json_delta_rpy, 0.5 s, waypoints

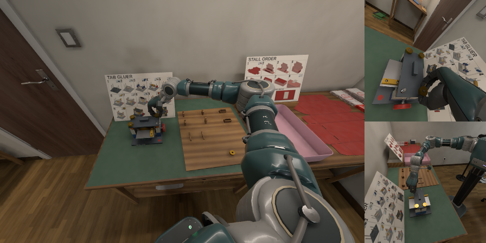R 633 -172 134, 1 0 -100, 77 64 1, 21, tips 15 29 125, 24 65 126, 6 64 126, -10 40 66, -21 39 60. Base. Head -30 47. Camera 123 -44 622, 59 -34 -73, -50 -86 0

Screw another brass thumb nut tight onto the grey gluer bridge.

{"arm": {"position": {"x": -0.3, "y": -0.2, "z": -0.8}, "rotation": {"roll": -0.1, "pitch": -0.1, "yaw": -13.1}, "grip": 0.03, "thumb": {"thumb_x": 3.9, "thumb_y": 32.5, "thumb_z": -14.7}, "index": {"index_x": -3.1, "index_y": -19.1, "index_z": -6.9}, "middle": {"middle_x": -1.2, "middle_y": -18.0, "middle_z": -8.4}, "ring": {"ring_x": 0.0, "ring_y": 0.0, "ring_z": -5.2}, "little": {"little_x": 1.5, "little_y": 0.3, "little_z": -5.7}}, "base": {"forward": -0.1, "left": -0.1, "turn_left": 0.0}}
